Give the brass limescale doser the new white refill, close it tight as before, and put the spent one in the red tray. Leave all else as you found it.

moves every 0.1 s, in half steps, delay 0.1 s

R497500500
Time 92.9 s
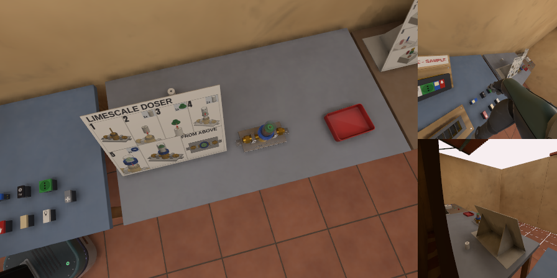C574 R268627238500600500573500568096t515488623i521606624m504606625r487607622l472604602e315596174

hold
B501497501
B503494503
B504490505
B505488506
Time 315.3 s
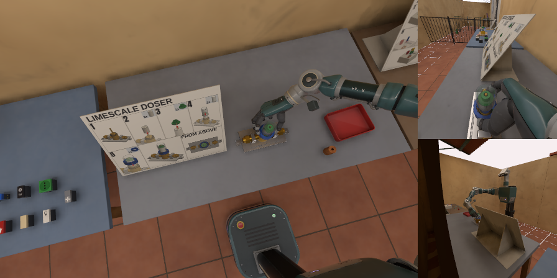C574 R551688310492584446401500515050t515515624i524579625m507580625r490543556l478542551e638611291

R501498496500538500500
R501498496500538500500t504532492
R501498496500538500500
R503498496500538500500
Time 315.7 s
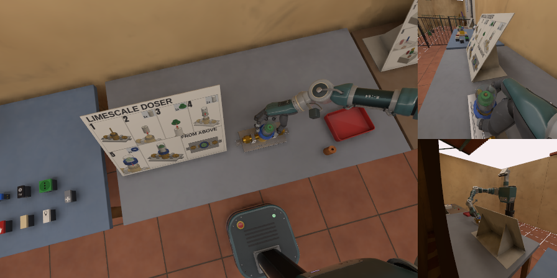C574 R551688310477584450409500541050t514515624i524579625m507580625r490543556l478542551e646607289

R501500496500538500500
R501500496500538500500
R499498494500538500500
R499498494500538500500
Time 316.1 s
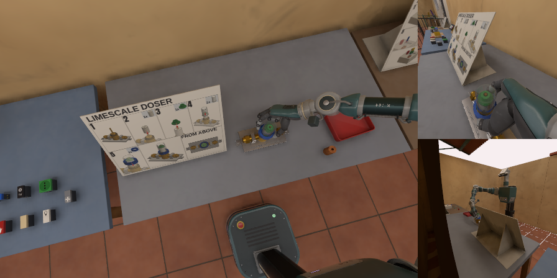C574 R551688310464584458424500565050t515515624i524579625m507579625r490543556l478542551e648601287

R499498494500538500500
R499498494500538500500t505533492
R499498494500538498500e486476500
R497500493500538498500
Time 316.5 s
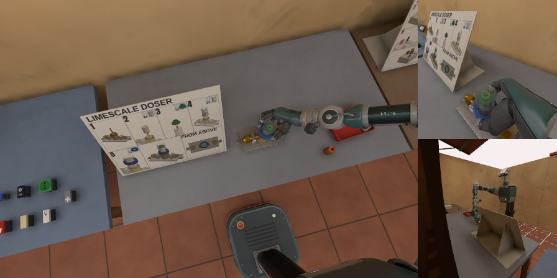C574 R551688310454583470445500583049t514515624i524579625m506579625r490543556l478542551e646594286

R497500493500538500500
R497500493500538500500e500510502
R497500493500538500500
R499500494500538500500e503526505
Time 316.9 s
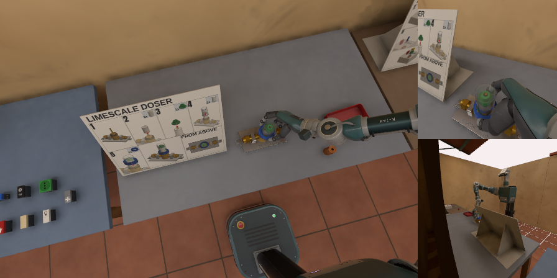C574 R552688310448583482467500594049t514515624i524579625m506579625r490543556l478542551e645594286

R497500493500536500500e505534507
R497500493500536500500e501538508
R497500493500538500500e495542509
R497500493500538500500e495546509
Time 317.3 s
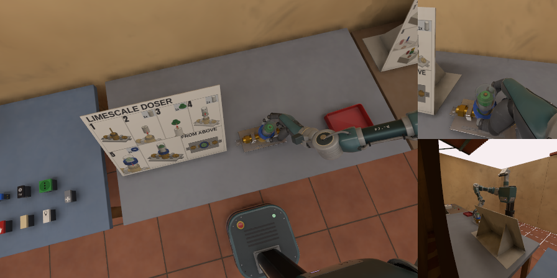C574 R552688310445584496494500600050t515515624i524579625m506579625r490543556l478542551e645600288

R497500493500538500500e486550510
R497500493500538500500e486550510
R497500491500538500500e480552511
R495498493500538500500e474552510
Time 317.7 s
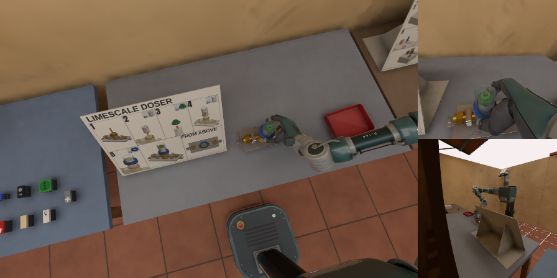C574 R552689309447584514525500597050t515515624i524579625m507580625r490543556l478542551e642612290

R495500493500538500500e470550510
R495500493500538500500e470554508
R495500495500534500500e473552504
R497500495500526500500
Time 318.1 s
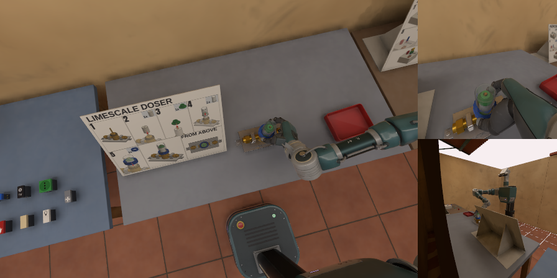C574 R551689309453584528550500586050t516515624i524580625m507580625r490543556l478542551e635623292

R496500497500516500500e490526500
hold
hold
hold
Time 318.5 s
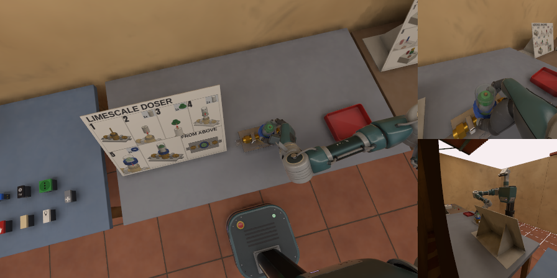C574 R551689309456584532559500581050t516515624i524579625m507580625r490543556l478542551e633626292

Rt503523496i498488499m499489498
Rt501507500i499497500m500497500
Rt500499500i500501500m500501500
Rt500499500
Rt500499500i500502500m500502500
Rt500499500i500502500m500502500
Rt500493500i500506500m500506500r500499502l500499501
Rt500489500i500511500m500511500
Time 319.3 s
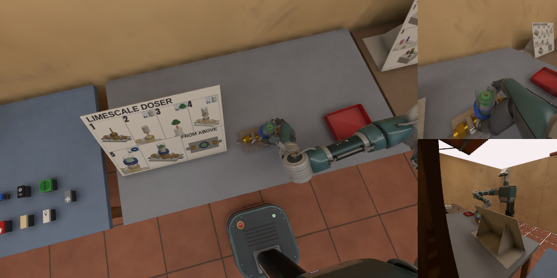C574 R551689309456584532558500581056t515512625i524583625m506583625r490543556l478542551e633626292

Rt500492500i500508500m500508500r500498506l501498505
Ri500502500m500503500r500499504l500500504
R499498496500498500500i500499500l500499503
R500498498500492500500m500499500r500500502l500500502
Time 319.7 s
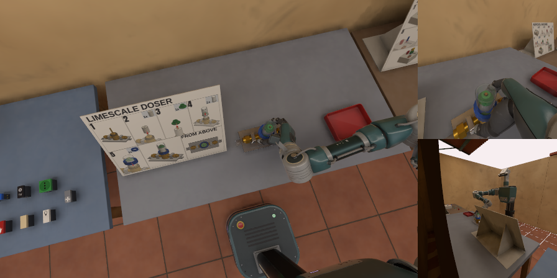C574 R551689309456584531558500581074t515502625i524591626m506591625r490541562l478540556e633626292

R500500500500484500500e531504493
R502500500500474500500r500500502l501500502e547512485
R502500500500466500500r500500502
R502498502502462500500t500501500r500500502
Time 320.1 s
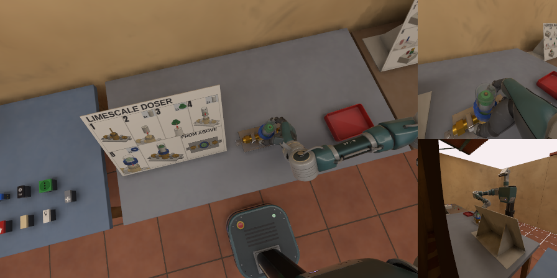C574 R551689309452584525546500589074t515502625i524591626m506591625r490540564l478539558e639627290

R500498502502460500500r500500502l500500501
R500496500500460500500e547474483
R500498500500462500500
R500500502500462500500
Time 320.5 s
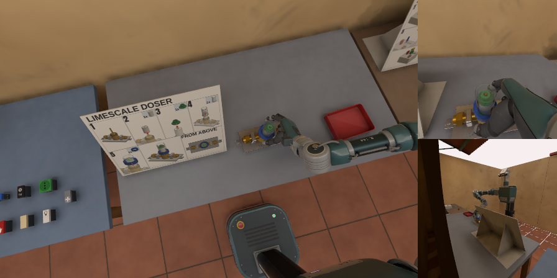C574 R552689309447584511519500598073t515503625i524591626m506591625r490540566l478539559e649624287

R500500502500462500500
R499498504500462502500
R500498502500462500500e522470489
R500498502500462500500
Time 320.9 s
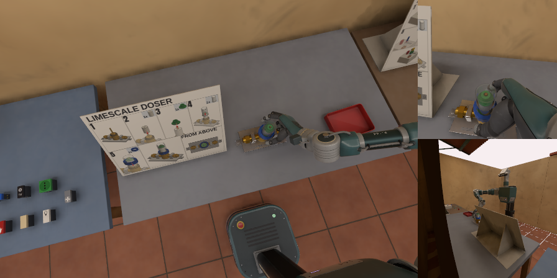C574 R552689310446584495492500600073t515503625i524591626m506591625r490540566l478539559e656620284

R496498501500462500500
R498500502500462500500
R498498502500462500500
R496498501500462500500
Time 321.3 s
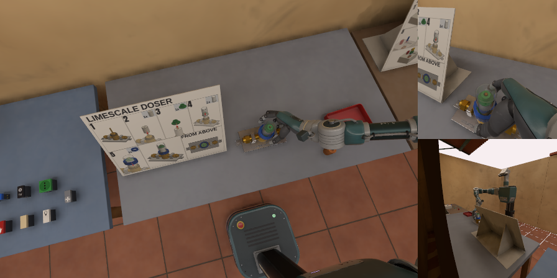C574 R551689310449584481464500593073t515503625i524591626m506591625r490540566l478539559e658613283

R494498499500462500500
R496498501500462500500
R497496504500462502500
R497496504500464502500e444450511
